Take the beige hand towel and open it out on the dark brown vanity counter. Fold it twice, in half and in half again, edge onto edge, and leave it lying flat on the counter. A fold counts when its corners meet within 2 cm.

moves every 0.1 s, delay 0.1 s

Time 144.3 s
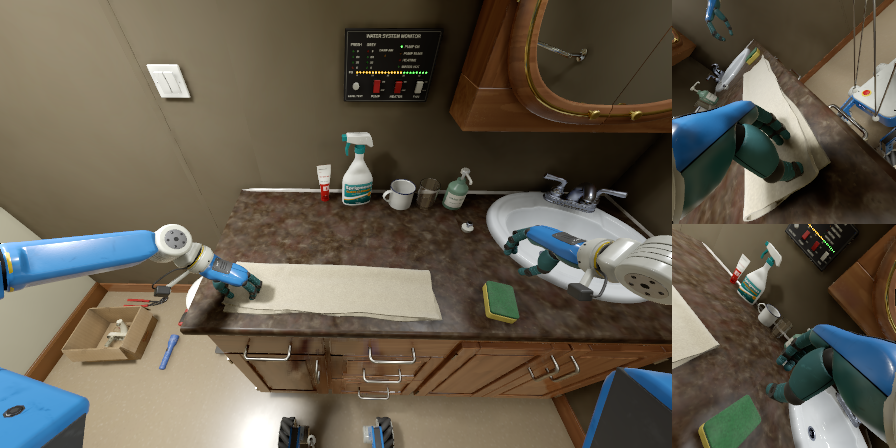C546 R600615335496598521481479596033t515523624i521570626m504571625e635547228 L437653335500600501400500498040t515481624i521426625m504426625e374559281 E500546

L500499493
L500499496
Li500501500
Lm499500500
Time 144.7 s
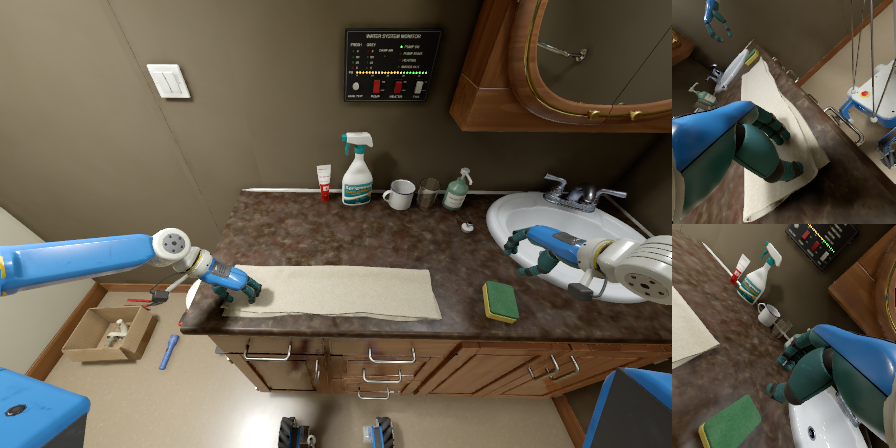C546 R600615335496598521481479596033t515523624i521570626m504571625e635547228 L437653333500600501400500498040t515480624i521425625m504426625e373559280 E500546

hold
L500498499
L500495499
L500490499
L501483501
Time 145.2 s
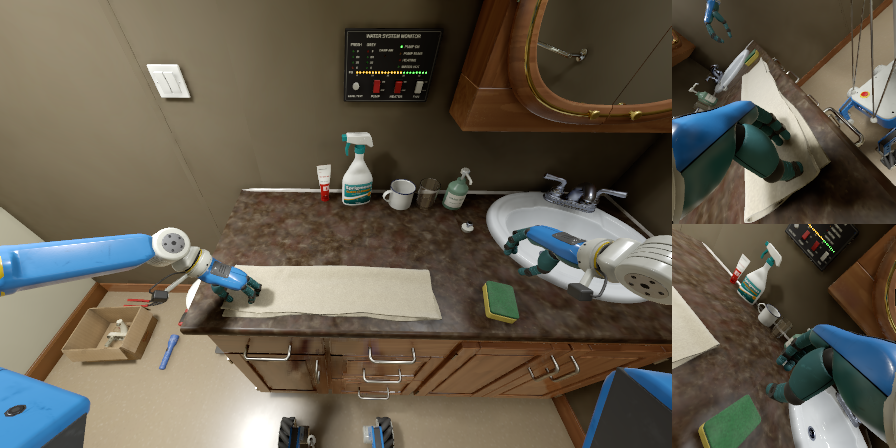C546 R600615335496598521481479596033t515523624i521570626m504571625e635547228 L437652333500600501400500498039t515480624i521426625m504426625e373558280 E500546

L503476503i500499500
L509473509m501500500
L516472515499500500500
L523472522
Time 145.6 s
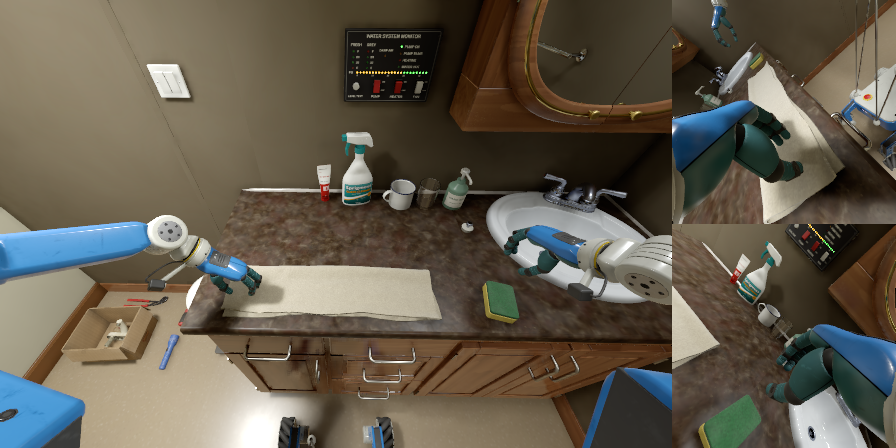C546 R600615335496598521481479596033t515523624i521570626m504571625e635547228 L440642336500600500400500498039t515480624i521425625m504426625e374554282 E500546

L527473526e514493523
L529474527
L526476524
L520481518
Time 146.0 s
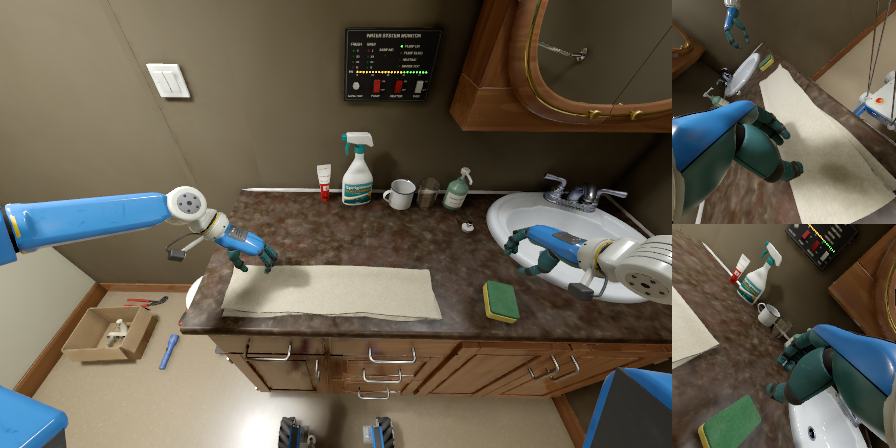C546 R600615335496598521481479596033t515523624i521570626m504571625e634547228 L451632346500600499400500498040t515480624i521425625m504426625e380552290 E500546

L513486512t500501500
L506493506
hold
L500499499
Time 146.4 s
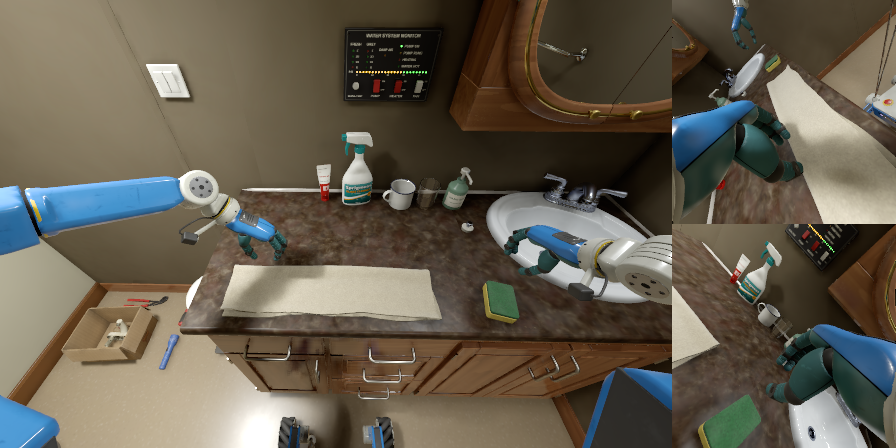C546 R600615335496598521481479596033t515523624i521570626m504571625e634547228 L454629350500600500400500498040t515481624i521425625m504426625e382552293 E500546

hold
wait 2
L507499498
L517500497
L533501495500501500500e514500515
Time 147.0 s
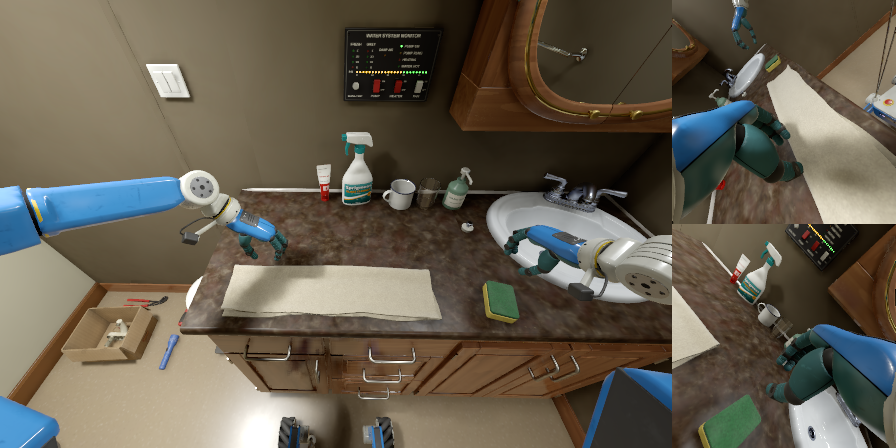C546 R600615335496598521481479596033t515523624i521570626m504571625e635547228 L456629350500600500400500498040t515481624i521425625m504426625e383552295 E500546

L546501494e521499522
L556501492500501500500e526500525
L559502491500501500500e531502527
L559501492e536502528
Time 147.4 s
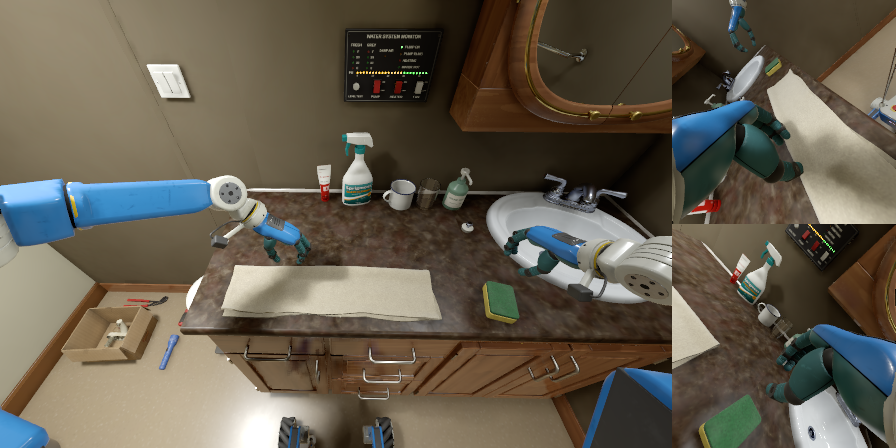C546 R600615335496598521481479596033t515523624i521570626m504571625e635547228 L472630348500600499400500499040t515481624i521425625m504426625e390552301 E500546

L560501492501501499500e539503527
L559502492501502499500e541502525
L559502491
L559502491500501500500
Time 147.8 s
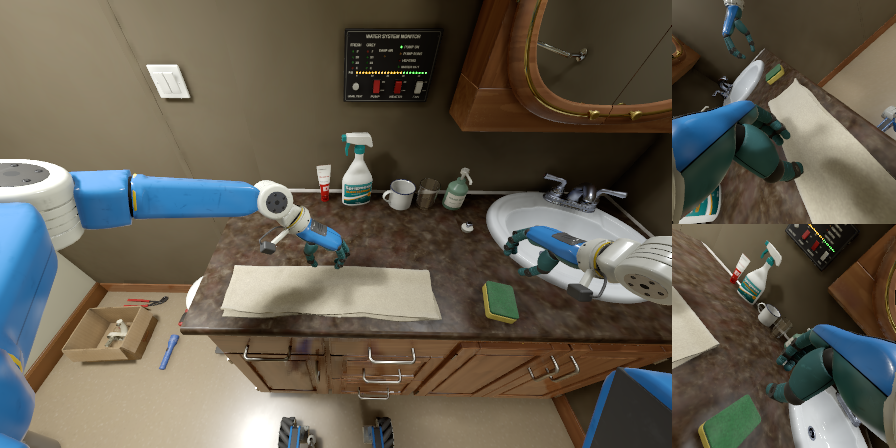C546 R599616335496598521481479596033t515523624i521570626m504571625e634547228 L496632345500600500400500501040t515481624i521425625m504426625e404553312 E500546

L560501491500501500500
L558502492e551502516
L559502492501501499500e554502513
L559502492501501499500e554505509
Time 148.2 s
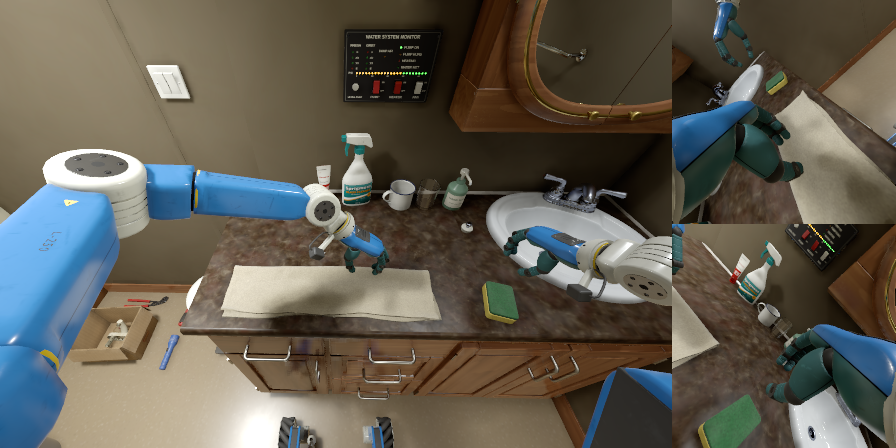C546 R599616335496598521481479596033t515523624i521570626m504571625e634547228 L519633342499600499400499503040t515481624i521425625m504426625e423554319 E500546

L557503492e554509505
L553509492500501499500e552514501
L549515494
L544520496
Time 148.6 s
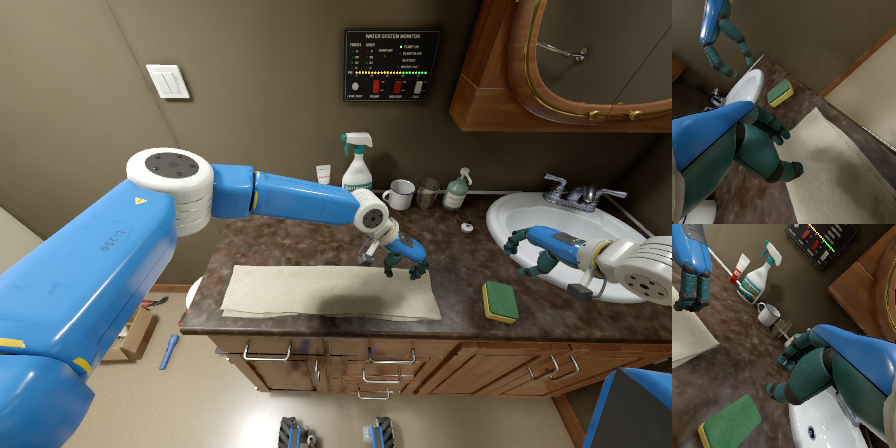C546 R599616335496598521481479596033t515523624i521570626m504571625e634547228 L542635339500600499400500504040t515481624i521425625m504426625e444557321 E500546

L538523497501500500500
L529524498
L520523498
L509521499
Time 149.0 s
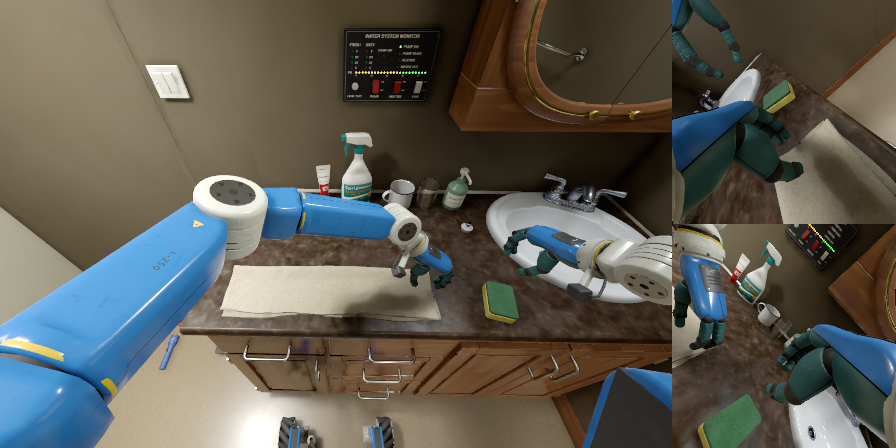C546 R599615335496598521481479596033t515523624i521570626m504571625e634547228 L558645338499600499400499505040t515481624i521425625m504426625e461566318 E500546

L502519499
L499515499
L499509499
L499504499
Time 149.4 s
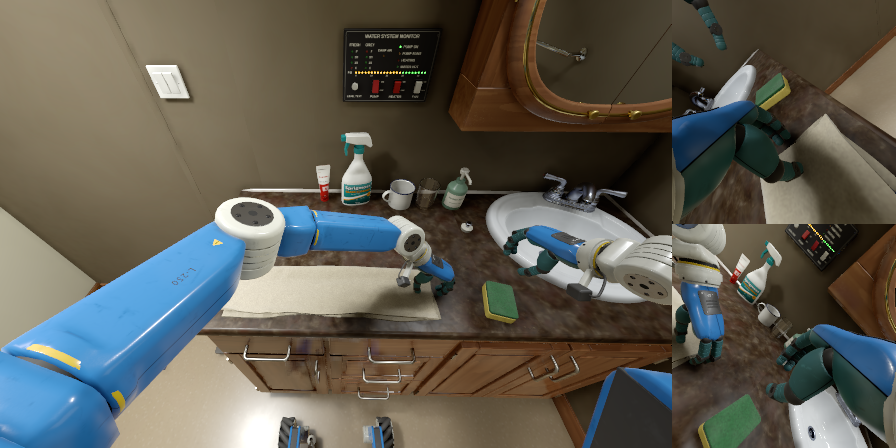C546 R599615335496598521481479596033t515523624i521570626m504571625e634547228 L560653338500600499400500504040t515481624i521425625m504426625e465573315 E500546

hold
Lt500499500
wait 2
L498500499t500495500i500505500m500505500
L497500499
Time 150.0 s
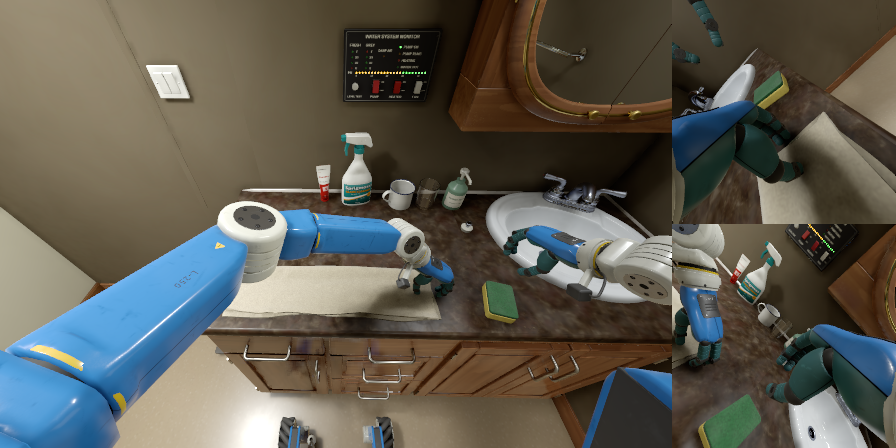C546 R599615335496598521481479596033t515523624i521570626m504571625e634547228 L561654338500600500400500504041t515481624i521425625m504426625e466574315 E500546

L495500499i500505500
L495500499t500495500i500505500m500505500
L495500499i500505500m500505500
L495501499t500496500i500505500
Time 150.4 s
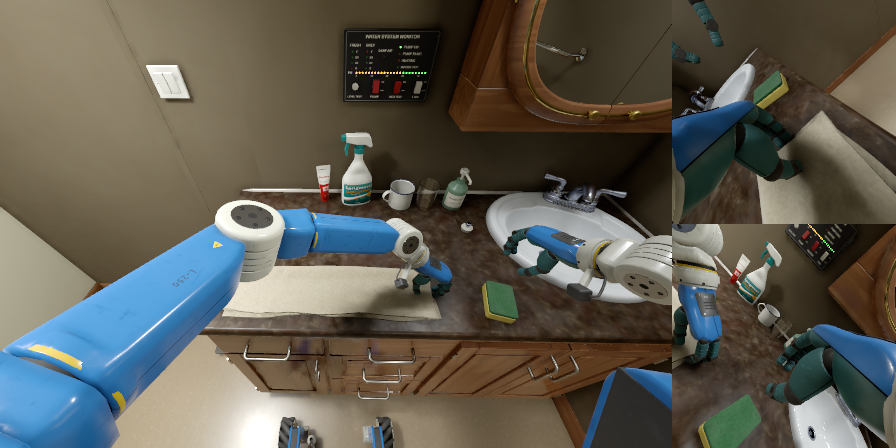C546 R599615335496598521481479596033t515523624i521570626m504571625e634547228 L560654338500600500400500504031t515477624i521431625m505431625e465574315 E500546

L495501499t500496500i500505500m500505500
L495501499t500496500i500505500m500505500
L494501500t501496500i500505500
L494501500t501496500i500506500m500505500
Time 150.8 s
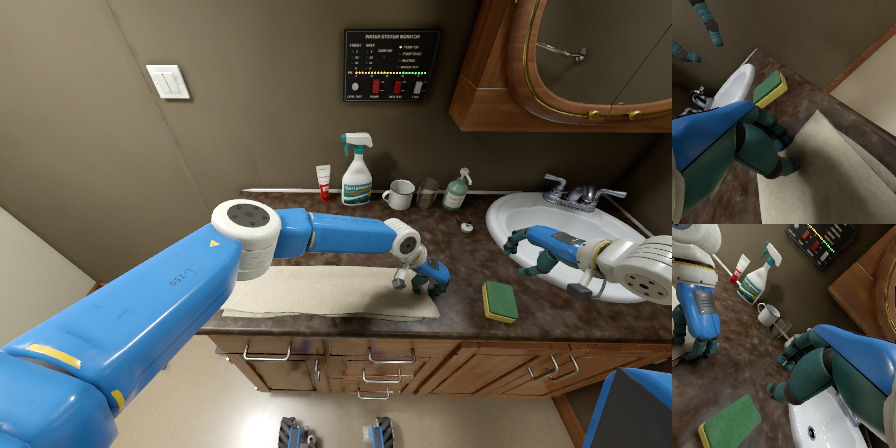C546 R599615335496598521481479596033t515523624i521570626m504571625e634547228 L558654338500600500400500504020t515472624i521437626m505437625e463574315 E500546

L494501500t500497500i500506500m500505500
L495502499t500497501i500506500m500505500
L494502499t500497501i500506500m500506500
L494501499t500497501i500507500m500506500
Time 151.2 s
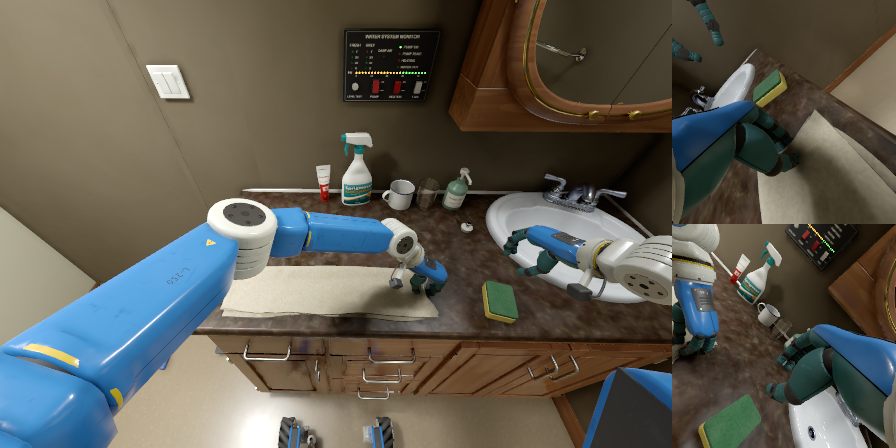C546 R599615335496598521481479596033t515523624i521570626m504571625e634547228 L557654338500600500400500504010t515467624i521443626m505442626e462573316 E500546

L494502499t500496500i500508499m500506499
Lt500495500i500509498m500507499
Lt500494500i500506499m500507499
Lt500498500i499504499m500507499
